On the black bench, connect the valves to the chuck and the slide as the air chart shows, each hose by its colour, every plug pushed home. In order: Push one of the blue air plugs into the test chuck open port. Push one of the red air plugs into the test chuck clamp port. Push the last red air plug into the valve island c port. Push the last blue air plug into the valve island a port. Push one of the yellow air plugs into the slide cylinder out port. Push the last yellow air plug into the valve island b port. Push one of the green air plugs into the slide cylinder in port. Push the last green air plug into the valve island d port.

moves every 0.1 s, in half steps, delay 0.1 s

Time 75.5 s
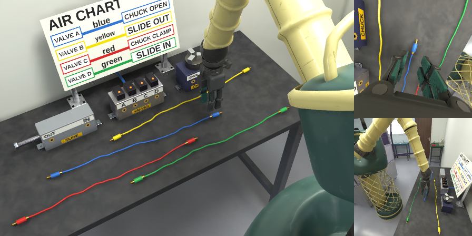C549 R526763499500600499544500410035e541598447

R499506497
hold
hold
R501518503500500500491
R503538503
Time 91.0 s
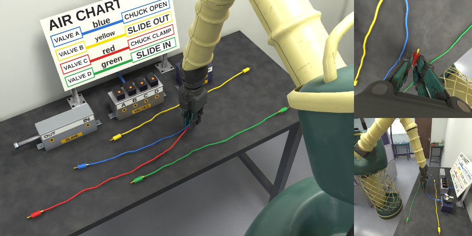C549 R510764482500600500581500441013e536596443

R523500549500464500500e542512529
R522500546500464500500e545512528
R524498547502464501500e547512528
R526498546502464501500
R525500548500464500500
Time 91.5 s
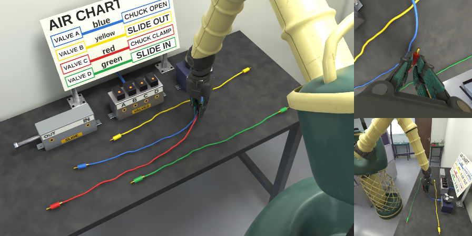C549 R517764496500600500596500472013e549599451

R524500547501464498500
R522496546500464500500
R521496543500464500500
R521498543502464501500
R523500544502464501500
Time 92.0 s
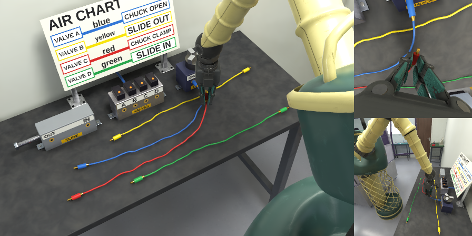C549 R523764508500600500600500507013e562604458

R524500545500464500500
R526502546500464500500
R525504548500464500500
R525508550502466501500e551536524
R518518549502476501500
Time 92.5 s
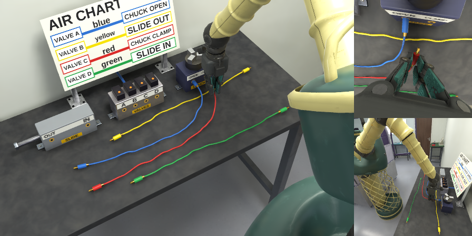C549 R530764520500600499593500538013e573610463

R512526549502486501500
R500526537
R491518522501498498500
R492508509
R494502504
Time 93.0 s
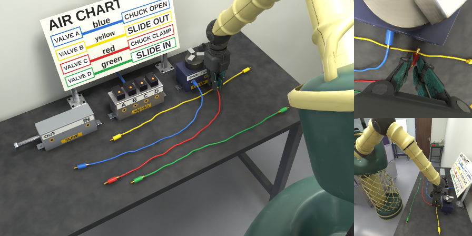C549 R531771532500600500587500549013e577621468

hold
hold
R490502504
R479506509
R481504514
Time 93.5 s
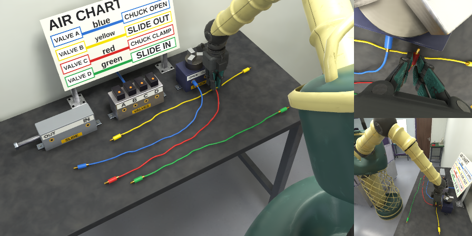C549 R529772533500600500587500549013e574623469

R490500513
R495498513501500503500
hold
R495498511
hold
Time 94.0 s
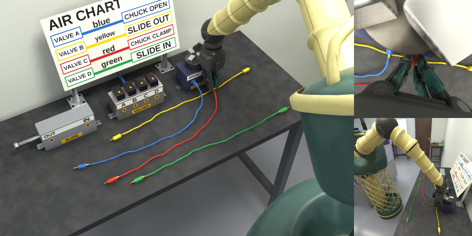C549 R528772534500600499587500550013e574625470

hold
R502500490
R509500480
R511500479
hold
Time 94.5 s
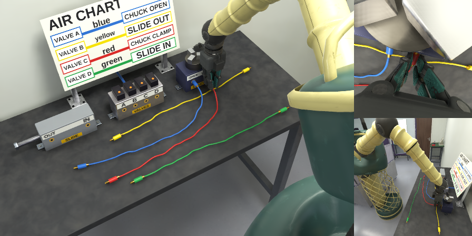C549 R529772533500600500587500549013e575622469

hold
R498498499
hold
hold
hold
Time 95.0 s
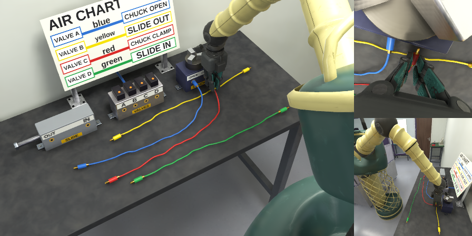C549 R530772532500600500587500549013e575622469

hold
hold
R499498497
hold
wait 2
R495500507
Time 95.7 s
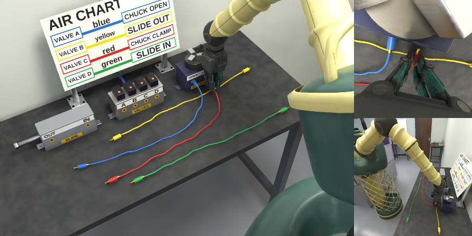C549 R530772532500600500587500549013e575622469

R493500512
R489500515
R487500514
hold
hold
